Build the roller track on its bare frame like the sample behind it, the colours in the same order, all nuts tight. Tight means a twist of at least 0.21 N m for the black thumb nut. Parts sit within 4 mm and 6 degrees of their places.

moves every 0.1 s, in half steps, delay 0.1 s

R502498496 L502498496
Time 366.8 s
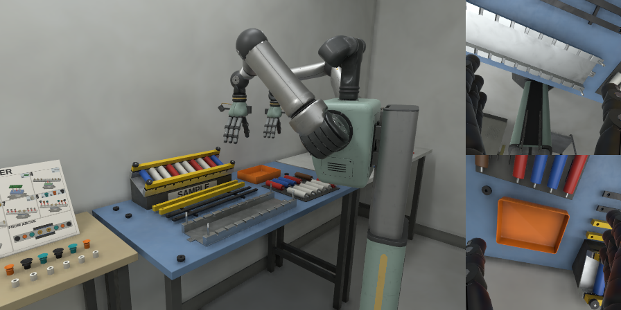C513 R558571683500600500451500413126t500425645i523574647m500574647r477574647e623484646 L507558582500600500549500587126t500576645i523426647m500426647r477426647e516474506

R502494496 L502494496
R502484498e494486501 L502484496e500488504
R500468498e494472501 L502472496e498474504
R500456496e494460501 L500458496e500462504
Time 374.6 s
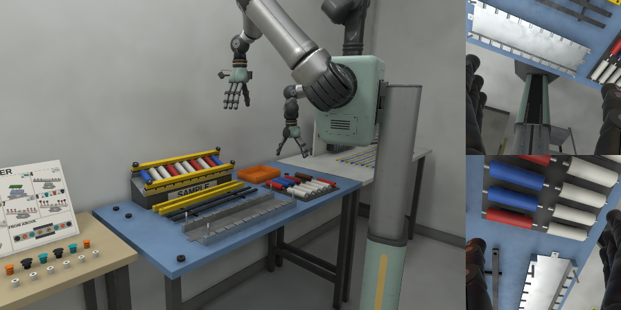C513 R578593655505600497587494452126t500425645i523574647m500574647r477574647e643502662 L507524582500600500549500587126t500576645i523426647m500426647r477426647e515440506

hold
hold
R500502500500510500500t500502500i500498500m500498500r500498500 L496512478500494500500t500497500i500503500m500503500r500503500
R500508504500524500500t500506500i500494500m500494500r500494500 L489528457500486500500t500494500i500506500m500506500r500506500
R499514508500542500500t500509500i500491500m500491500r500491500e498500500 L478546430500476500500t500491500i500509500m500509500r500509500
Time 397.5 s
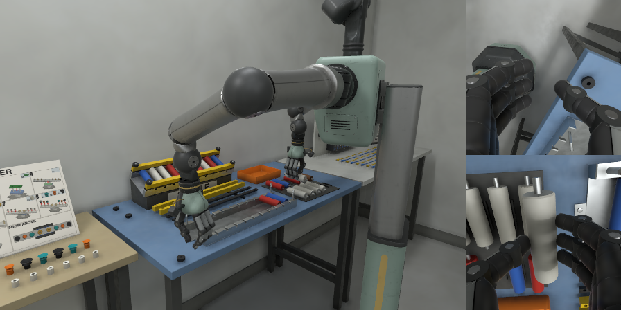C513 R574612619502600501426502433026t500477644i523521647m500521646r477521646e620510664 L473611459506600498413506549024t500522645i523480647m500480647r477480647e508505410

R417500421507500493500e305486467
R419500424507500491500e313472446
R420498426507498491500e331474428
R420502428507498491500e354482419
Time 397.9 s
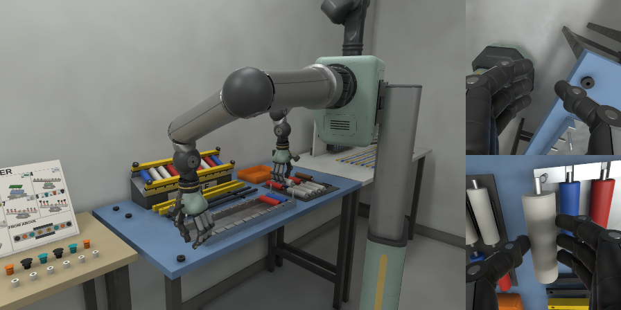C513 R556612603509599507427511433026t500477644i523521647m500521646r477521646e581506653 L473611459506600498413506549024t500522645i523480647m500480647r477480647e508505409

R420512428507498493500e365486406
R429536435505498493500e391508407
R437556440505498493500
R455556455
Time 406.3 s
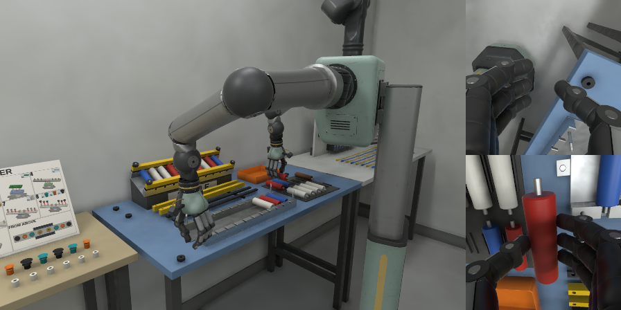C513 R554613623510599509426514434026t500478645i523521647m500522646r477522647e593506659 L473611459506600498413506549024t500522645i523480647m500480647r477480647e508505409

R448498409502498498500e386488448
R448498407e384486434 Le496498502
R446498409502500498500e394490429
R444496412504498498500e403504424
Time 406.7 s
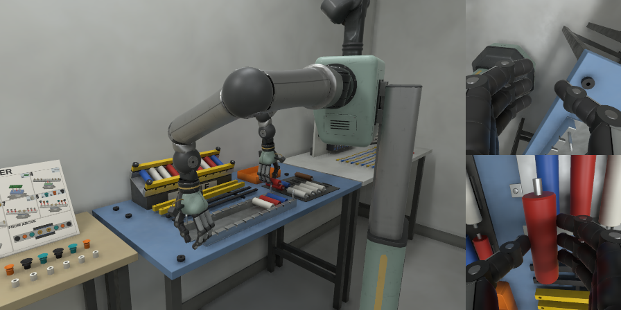C513 R543613603512599512427517433026t500478645i523521647m500522646r477522647e569503645 L473611459506600498413506549024t500522645i523480647m500480647r477480647e508505409

R446504409502498498500e410502417
R448516413502498498500e415496407
R455540420e426524410
R462558430502500498500e445546418
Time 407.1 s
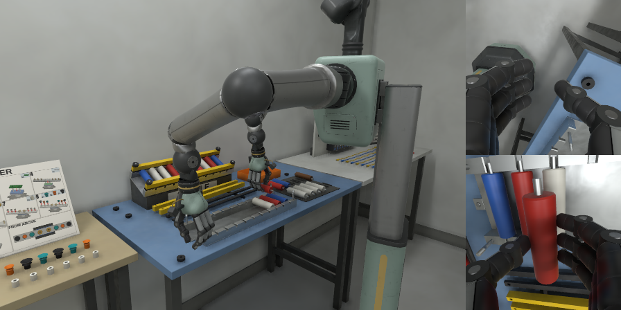C513 R531617584514598514429520433026t500478645i523521647m500522646r477522647e551505626 L473611459506600498413506549024t500522645i523480647m500480647r477480647e508505409

R472554447
R480540462
R492520481500498502500
hold
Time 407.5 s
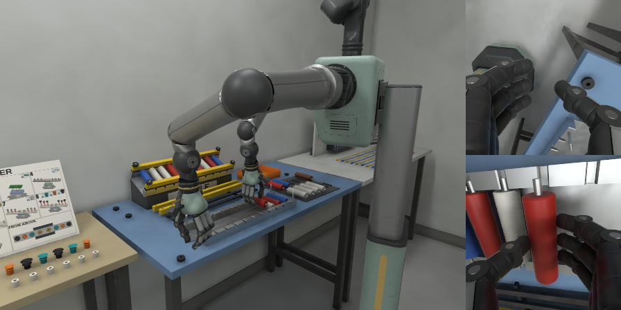C513 R526626575515598515429521433026t500478645i523521647m500522646r477522647e546513615 L473611459506600498413506549024t500522645i523480647m500480647r477480647e508505409

R502498502
hold
R502500502
R504510502500502500500
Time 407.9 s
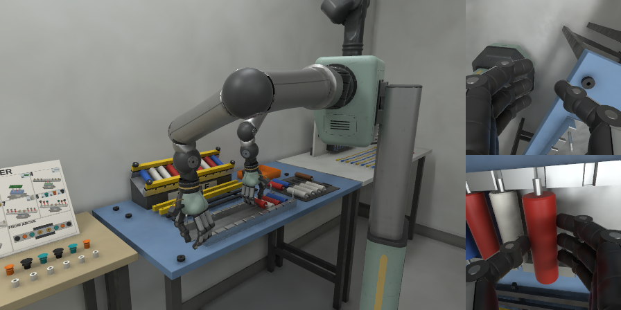C513 R526627575515598515429521433026t500478645i523521647m500522646r477522647e546513615 L473611459506600498413506549024t500522645i523480647m500480647r477480647e508505409

R504520502t500509497i500494498m500494498r500494498
R504524502498502500500t500503499i500498499m500498499r500498499
R504522502t500499500i500501500m500501500r500501500
R504514502
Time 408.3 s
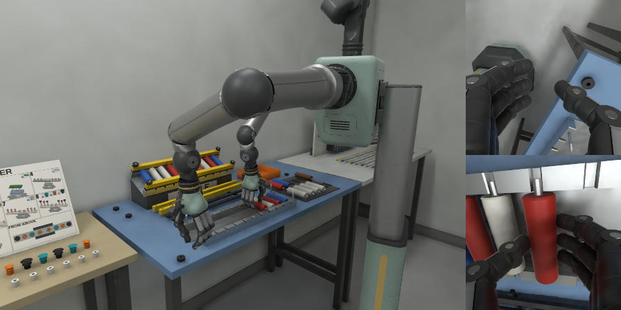C513 R527632575515598514428521434028t500476645i523522647m500522646r477522647e546516615 L473611459506600498413506549024t500522645i523480647m500480647r477480647e508505409

R502502498i500501500m500501500r500501500
R498482496t500499500i500501500m500502500r500502500
R495460494t500497500i500503500m500504500r500504500
R493432491t500496500i500504500r500504500
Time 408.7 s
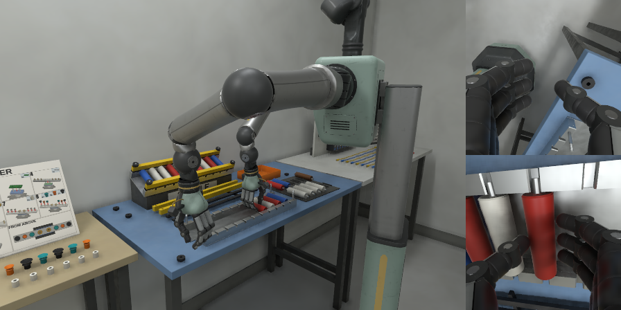C513 R526628575515598514428520433031t500475645i523523647m500524646r477524647e546515615 L473611459506600498413506549024t500522645i523480647m500480647r477480647e508505409

R491412489e491430495
R491424491e490424485
R495448494m500501500e495450487
R500476496t500499500 Le496500502
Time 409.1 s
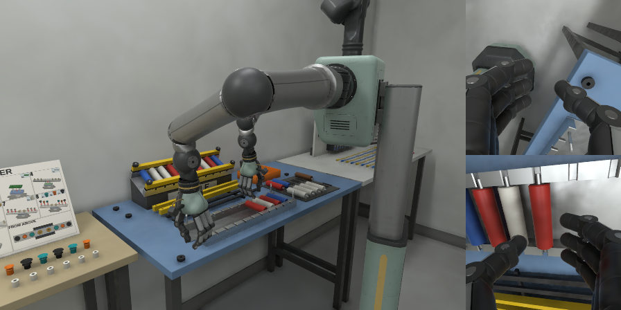C513 R524613572515598514428520433037t500472645i523526647m500527646r477527647e544501614 L473611459506600498413506549024t500522645i523480647m500480647r477480647e508504410

R500492500
hold
hold
hold
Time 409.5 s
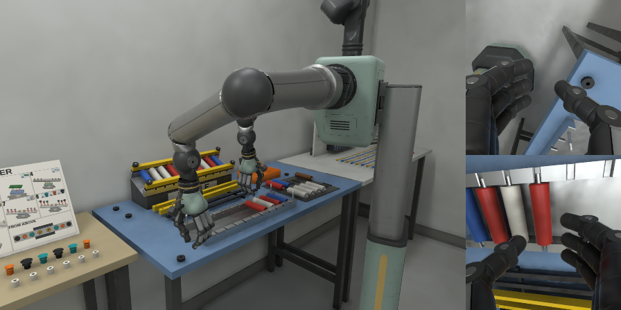C513 R523612572515598514428520433038t500472645i523527647m500527647r477527647e545501614 L473611459506600498413506549024t500522645i523480647m500480647r477480647e508505409

hold
R504500502
R506500501
hold
R504498502
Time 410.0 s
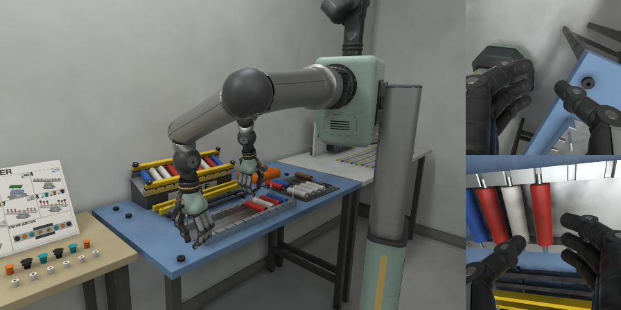C513 R524613572515598514428520433038t500472645i523527647m500527647r477527647e545501615 L473611459506600498413506549024t500522645i523480647m500480647r477480647e508505409

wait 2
B501502499
B503508495
B506518490
B510527484
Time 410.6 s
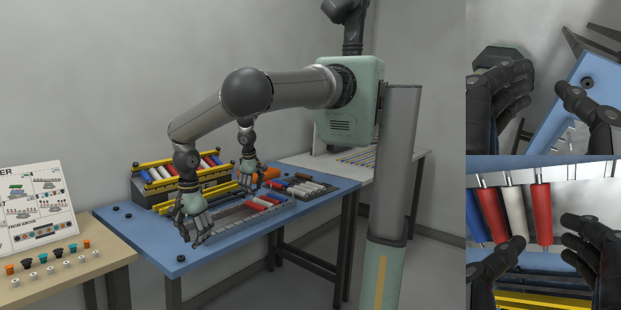C513 R523612572515598513427520434038t500472645i523527647m500527647r477527647e543501613 L471610459505600497413506549024t500522645i523480647m500480647r477480647e504505408

B514535479
B517543475
B519549472
B521553469
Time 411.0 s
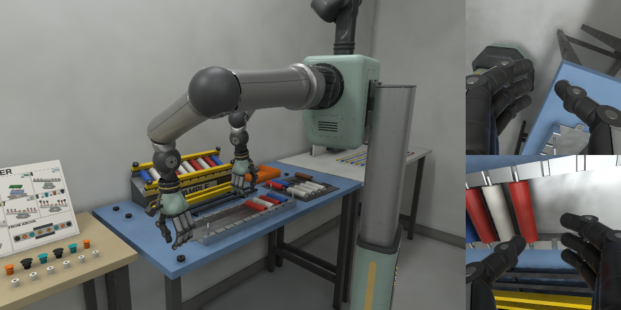C513 R513613567516598512423520439038t500472645i523527647m500527647r477527647e535501606 L453611457505600497417506555024t500522645i523480647m500480647r477480647e481505405

B522555467
B523556466
B523557466
B522555468
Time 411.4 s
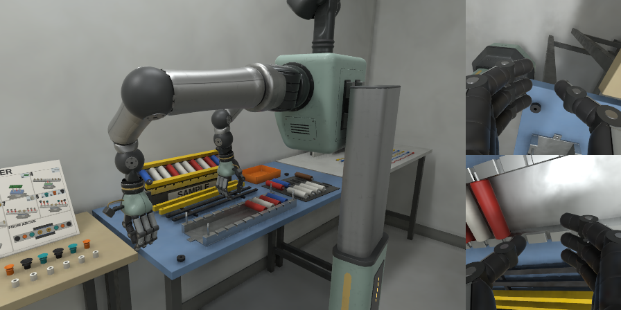C513 R498612560517598511418520447038t500472645i523527647m500527647r477527647e524501597 L427611457505600497423506563024t500522645i523480647m500480647r477480647e450505402

B520552470
B518547472
B516541476
B513534479
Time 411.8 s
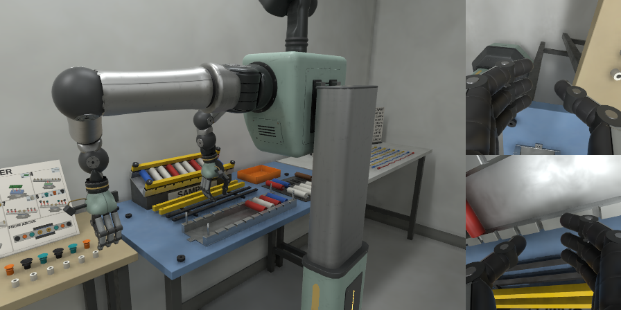C513 R483613555518598509413521454038t500472645i523527647m500527647r477527647e514501590 L404611459505600496429506570024t500522645i523480647m500480647r477480647e423505402

B510526484
B506516490
B503507496
hold
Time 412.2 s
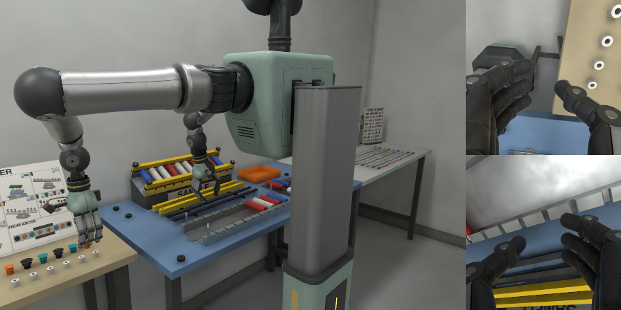C513 R477613554519598508412521458038t500472645i523527647m500527647r477527647e510501588 L394611461505600496432506573024t500522645i523480647m500480647r477480647e413505403

hold
hold
hold
hold
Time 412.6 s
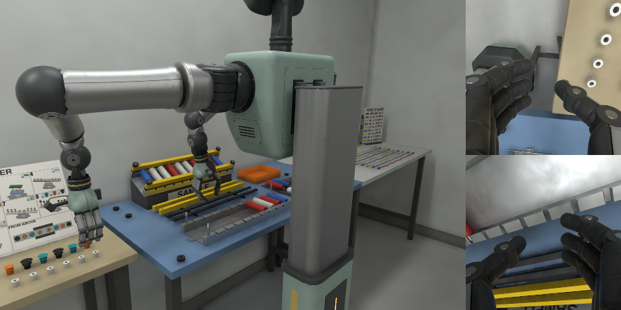C513 R478612554518598508411520458038t500472645i523527647m500527647r477527647e510501588 L395610461504600496431506573024t500522645i523480647m500480647r477480647e413505403

hold
hold
hold
R521498512t500501500i500498500m500499500r500498500
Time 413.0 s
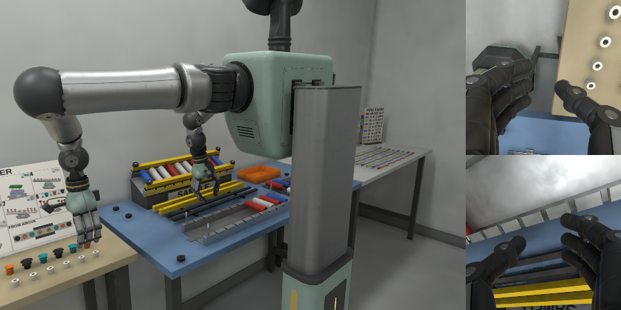C513 R477613554519598508412520458038t500472645i523527647m500527647r477527647e510501588 L394611461505600496431506573024t500522645i523480647m500480647r477480647e413505403

R539498526498498502500t500502500i500499500r500499500
R566498547497496506500t500506498i500497499m500497499r500497499
R587498563497494508500t500501500i500499500m500500501r500499500
R603500573497494508500t500504499i500497500m500498500r500497500e604482569
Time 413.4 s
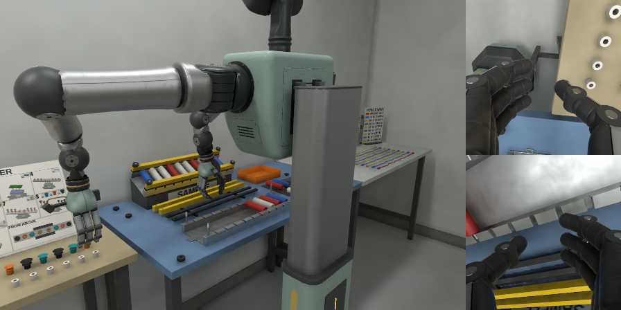C513 R487612561516598507412517456034t500474644i523525646m500525646r477525646e523500599 L394611461505600496431506573024t500522645i523480647m500480647r477480647e413505403

R609502575497494508500t500499501i500500501m500500501r500499501e618482566
R607500573495496509500m500499500e635494560
R604502569495496507500i500501500e655514554
R604502571495494507500e669532538
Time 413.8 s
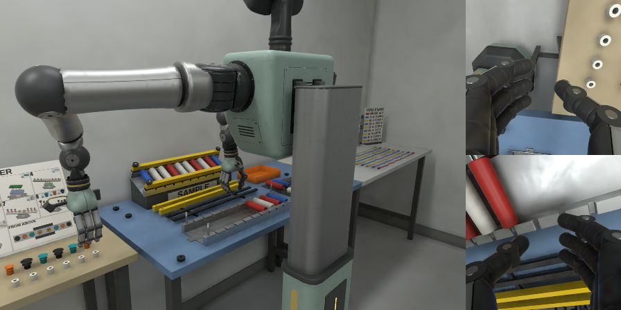C513 R508613578509599505413510452033t500474645i523524647m500525647r477524647e552499613 L394611461505600496431506573024t500522645i523480647m500480647r477480647e413505403

R607502573497494506500e671526520 L502498500
R604500571497494508500e669518502
R600498570497494508500e667516484
R602500569497496506500e657516465
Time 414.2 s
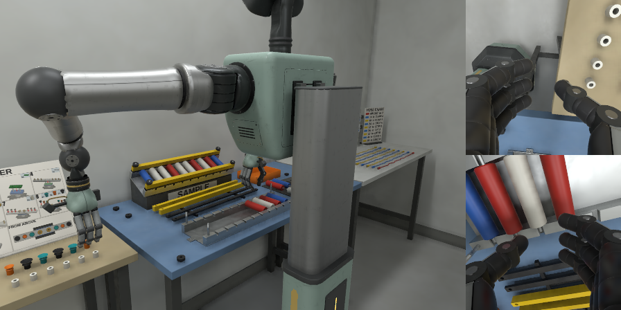C513 R530613593503600502415504448034t500474645i523525647m500525647r477524647e590503614 L394610461505600496431506573024t500522645i523480647m500480647r477480647e413505403

R604504571497496506500e649520449
R602500571497494506500
R607498573495494507500
R605498573495494507500
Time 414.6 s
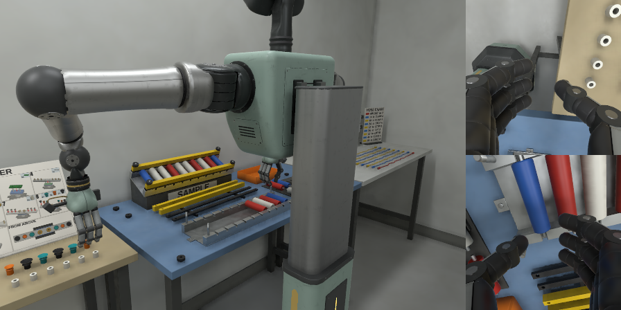C513 R552613609498600498417498445034t500474645i523525647m500525647r477524647e620506602 L395610461505600496431506573024t500522645i523480647m500480647r477480647e413505403

R602500571497494506500
R602502569497494506500
R602502569497494506500
R602498571497494506500
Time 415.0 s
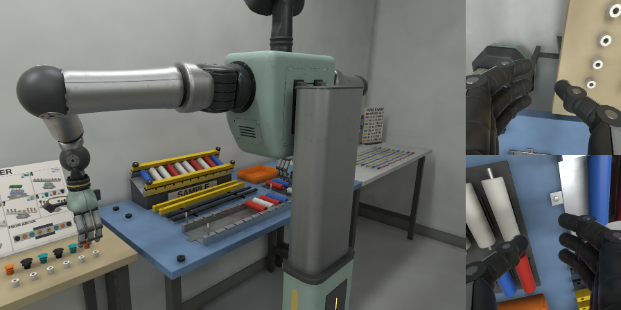C513 R574614625493600494419491442034t500474645i523525647m500525647r477524647e634507592 L395611461505600496431506573024t500522645i523480647m500480647r477480647e413505403

R600496570495494507500
R600496568495494507500
R598504568497494506500
R594532564497496506500
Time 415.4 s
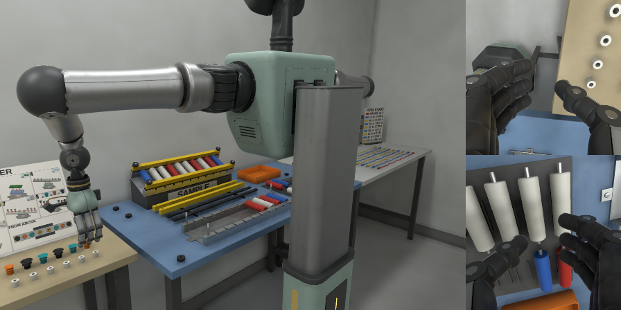C513 R595613641488599490423484439034t500474645i523525647m500525647r477524647e635507591 L395610461505600496431506573024t500522645i523480647m500480647r477480647e413505403

R589558559496496504500
R567558545498496502500
R541542528500496502500
R521522510
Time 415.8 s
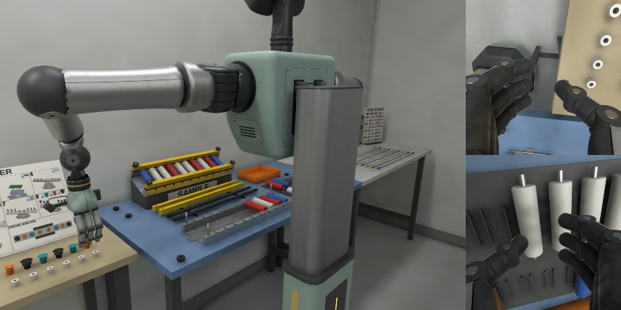C513 R610623652484598486425479437034t500474645i523525647m500525647r477524647e626510598 L395610462505600496431506573024t500522645i523480647m500480647r477480647e413505403

hold
hold
hold
R500498500500500500500
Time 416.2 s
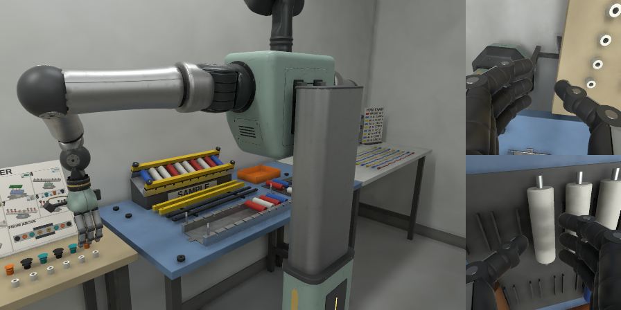C513 R613626653484598487426479436034t500474645i523525647m500525647r477524647e624511600 L395610461505600496431506573024t500522645i523480647m500480647r477480647e413505403

hold
R498510496
R493526493500502500500
R493536491
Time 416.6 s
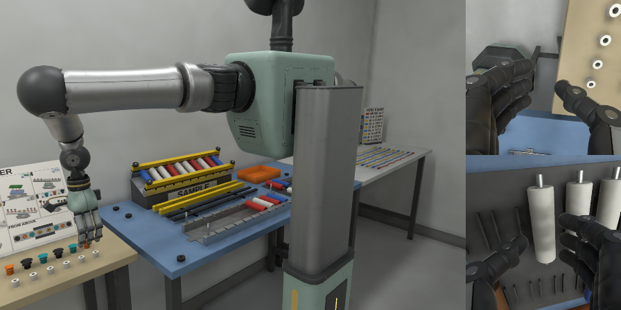C513 R613628653484598486426479436034t500474645i523525647m500525647r477524647e622512601 L395610462505600496431506573024t500522645i523480647m500480647r477480647e413505403

R495538490
R497530492500500500500t500504500i500496500m500496500r500495500
R500514496t500505500i500495500m500494500r500494500
R500504498t500505500i500495500r500494500
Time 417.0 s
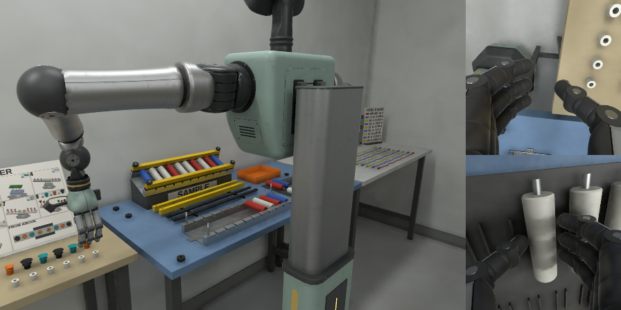C513 R612635652484598486425479437031t500475645i523523647m500524647r477522647e620515602 L395610461505600496431506573024t500522645i523480647m500480647r477480647e413505403

Rt500499500i500499500m500498500r500499499
Rt500505498i500498499m500498499r500496498
Rt500511496i500495498m500495498r500493497
Rt500515495i500494498m500494498r500492498
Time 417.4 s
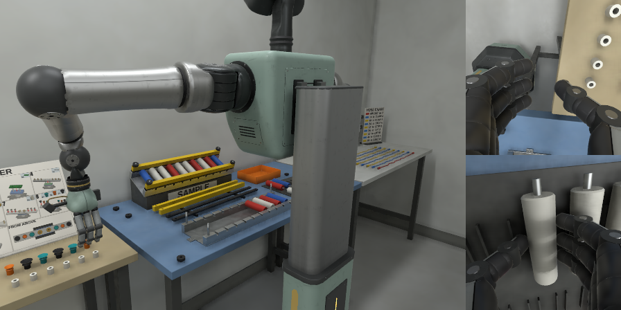C513 R611635652484598486425479437029t500475645i523522647m500521647r477521647e620515602 L395611461505600496431506573024t500522645i523480647m500480647r477480647e413505403

Rm500494498
R500486496r500492498
R499464494
R489438487502500500500i500494498
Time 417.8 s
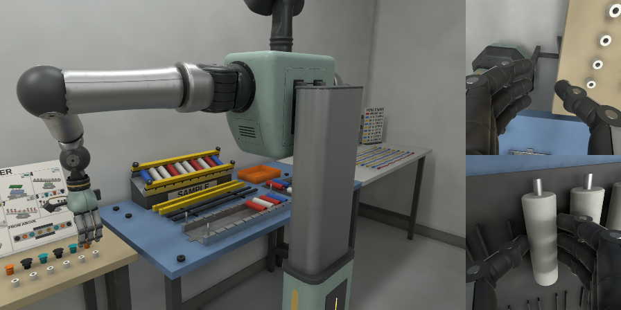C513 R611634651484598486425479437027t500477645i523521646m500521647r477521647e622514601 L395611462505600496431506573024t500522645i523480647m500480647r477480647e413505403

R473416475502500498500
R455412459504500496500
R438426444505500493500
R426452434505498493500
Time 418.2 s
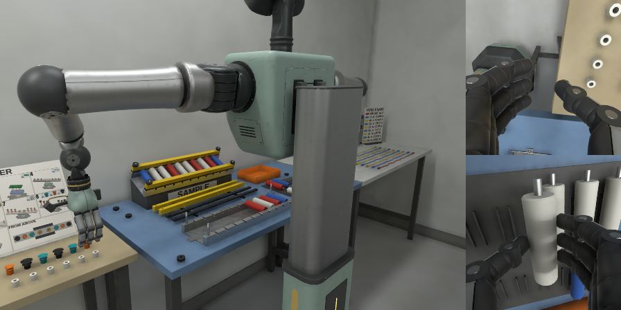C513 R606619647486598488425481437027t500477645i523521646m500521647r477521647e632508594 L395610462505600496431506573024t500522645i523480647m500480647r477480647e413505403

R420476428505498493500
R418492427505498491500
R417496425505498491500
R417498423505498493500
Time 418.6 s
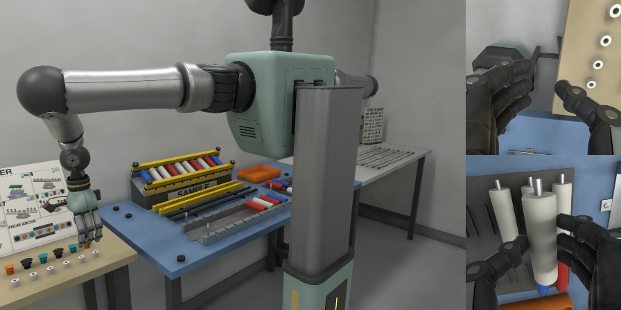C513 R588613630493600494425491435027t500477645i523521646m500521647r477521647e638507588 L395610461505600496431506573024t500522645i523480647m500480647r477480647e413505403

R415498421505500493500
R415498421505500493500
R417498425505498493500
R418500427505498493500
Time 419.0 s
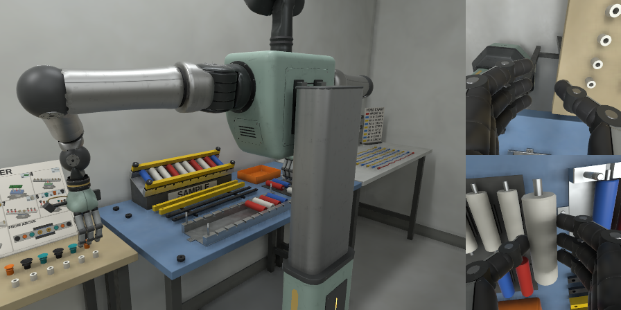C513 R570613613498600498425498434027t500477645i523521646m500521647r477521647e631508595 L395610461505600496431506573024t500522645i523480647m500480647r477480647e413505403

R420498428505498493500e420506561
R420498428505498493500e400502565
R420498430507498493500e384506565
R422500428507500493500
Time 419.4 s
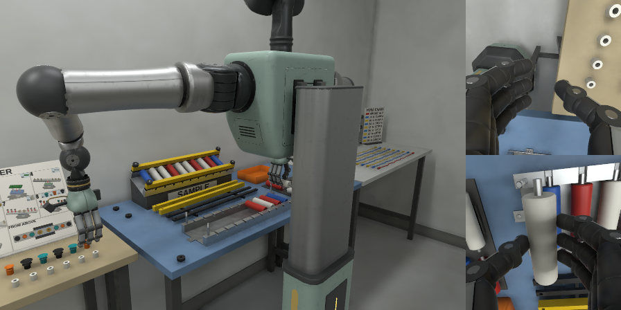C513 R552613598504600503426505433027t500477645i523521646m500521647r477521647e610509608 L394610461505600496431506573024t500522645i523480647m500480647r477480647e413505403

R420496426505500493500e347508551
R420498426505498491500e319488542
R420502428507498491500e303484522
R424522432507500493500e307490497
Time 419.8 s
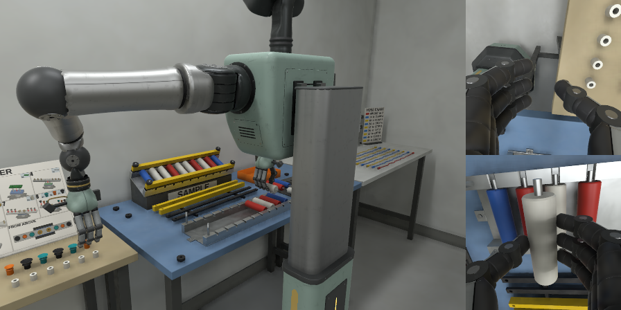C513 R535613582510599509428513432027t500477645i523521646m500521647r477521647e573508616 L394610461505600496431506573024t500522645i523480647m500480647r477480647e413505403

R433550439505500493500e333520478
R444558450504500496500e374540470
R459552460502500498500
R475530477502498500500
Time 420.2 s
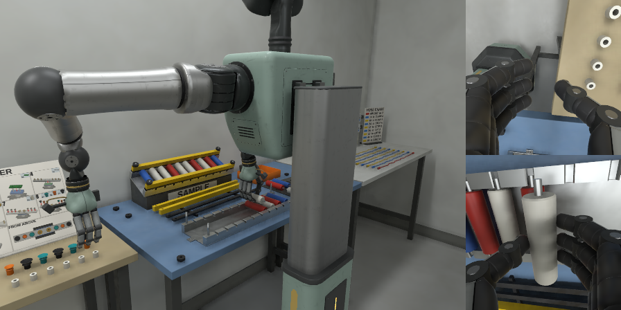C513 R521623570515598513428519433027t500477645i523521646m500521647r477521647e544515610 L394611461505600496431506573024t500522645i523480647m500480647r477480647e413505403

R493514489
hold
hold
hold
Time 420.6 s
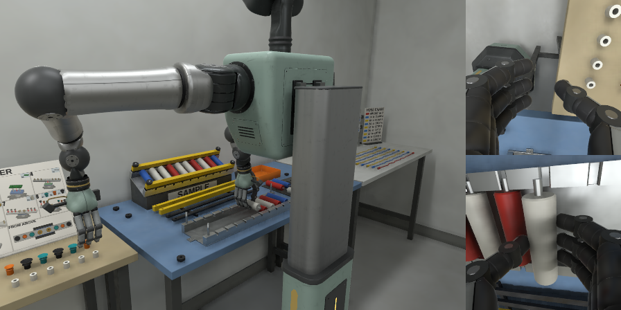C513 R519626568515598514429520433027t500477645i523521646m500521647r477521647e542516609 L394611461505600496431506573024t500522645i523480647m500480647r477480647e413505403

hold
hold
R500498502
hold
R502498500
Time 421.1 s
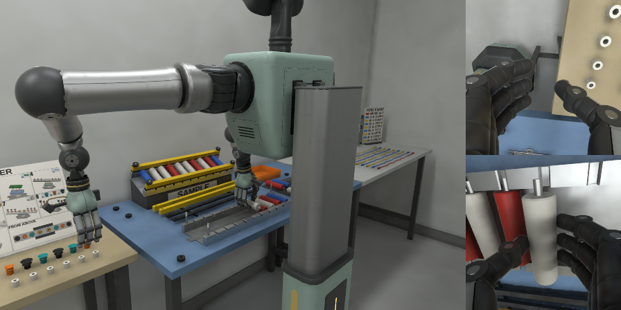C513 R518626568515598514429520433027t500477645i523521646m500521647r477521647e542516609 L394611461505600496431506573024t500522645i523480647m500480647r477480647e413505403

hold
hold
R504502498502500500500
R503508494
R503518494
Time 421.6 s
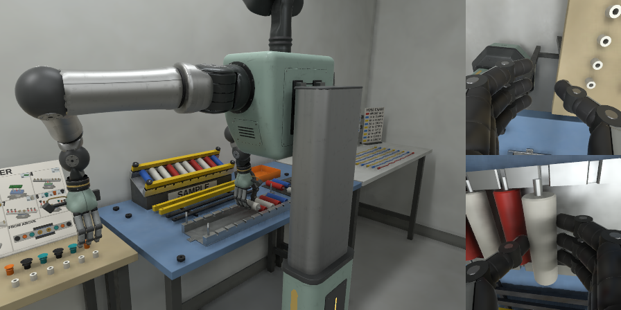C513 R518627568515598514429521433027t500477645i523521646m500521647r477521647e541517608 L394611461505600496431506573024t500522645i523480647m500480647r477480647e413505403

R502528496t500510497i500495499m500495498r500494498
R504528498t500503499i500498499m500498499r500498499
R504522500500500500500t500499500i500501500m500501500r500501500
R502512498
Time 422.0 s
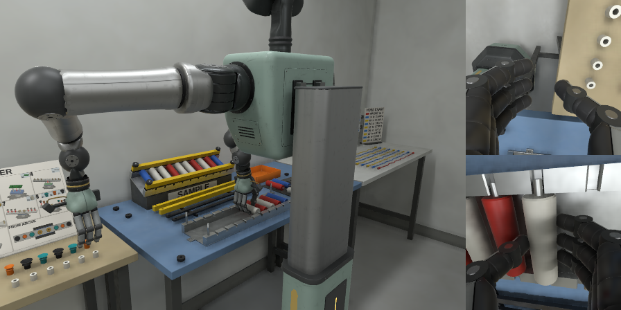C513 R518632567515598514429521433028t500476645i523522646m500522646r477521647e540521607 L394611461505600496431506573024t500522645i523480647m500480647r477480647e413505403

R500500498t500499500i500501500m500501500r500501500
R500476498i500501500m500501500r500501500
R504450502t500498500i500503500m500503500r500503500
R524422519498500502500t500497500i500504500m500504500r500505500
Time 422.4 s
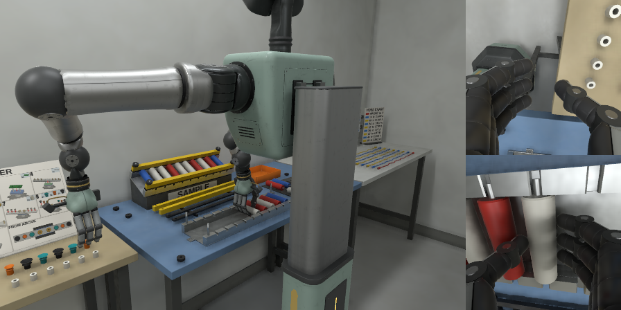C513 R518630567515598514429521433031t500474645i523523646m500523647r477523647e540519608 L394611461505600496431506573024t500522645i523480647m500480647r477480647e413505403

R547408543495502507500t500499500i500501500m500501500r500502500e595420538
R573428562493502507500t500501500
R589460575491502509500m500499500
R595484580491502509500t500501500
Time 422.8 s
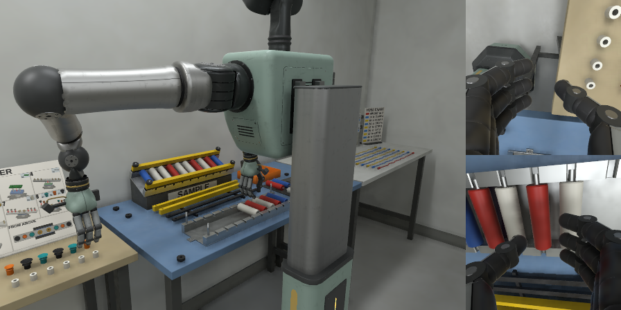C513 R529614577511599510428515433034t500473645i523525646m500525647r477525647e570505616 L394611461505600496431506573024t500522645i523480647m500480647r477480647e413505403

R595494580493502509500
R597498580493502509500r500499500
R597498580493500509500
R595500582493500509500
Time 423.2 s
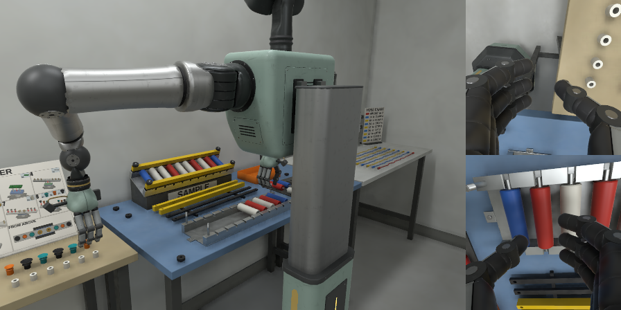C513 R549613595504600504426505433033t500474645i523524646m500524647r477525647e612505607 L395611461505600496431506573024t500522645i523480647m500480647r477480647e413505403

R598500584493502509500
R595498582493502509500
R593496582493502509500
R593498580493500509500
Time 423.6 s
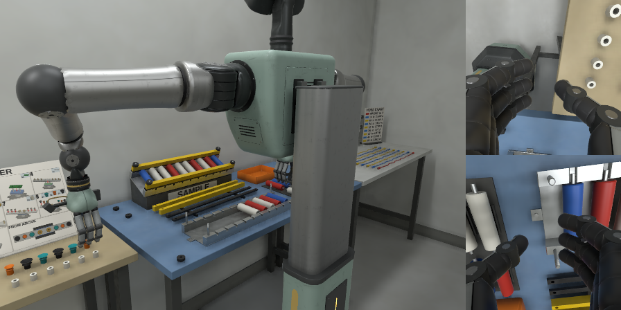C513 R569613613497600498425496434033t500474645i523524646m500524647r477524647e634507592 L395610461505600496431506573024t500522645i523480647m500480647r477480647e413505403

R595500580493500509500
R595502582493502509500
R595508582493502509500e498506500
R589534575493502507500
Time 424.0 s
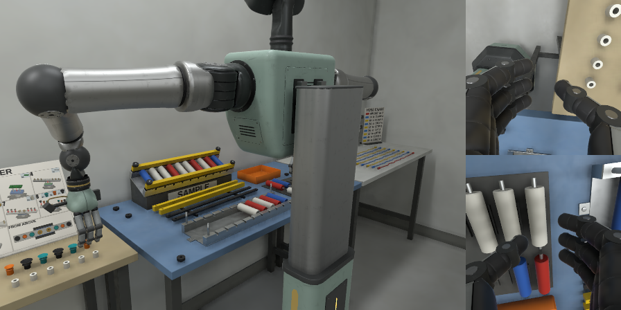C513 R588613631490599491425487435033t500474645i523524646m500524647r477524647e638508587 L395611461505600496431506573024t500522645i523480647m500480647r477480647e413505403

R580558566495502507500
R558556548496500504500
R537538530498500504500
R515518512
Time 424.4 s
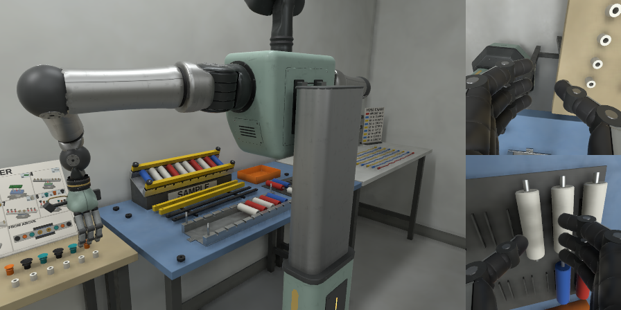C513 R603623644485598486426480436033t500474645i523524646m500524647r477524647e630508595 L395610462505600496431506573024t500522645i523480647m500480647r477480647e413505403

hold
hold
hold
hold
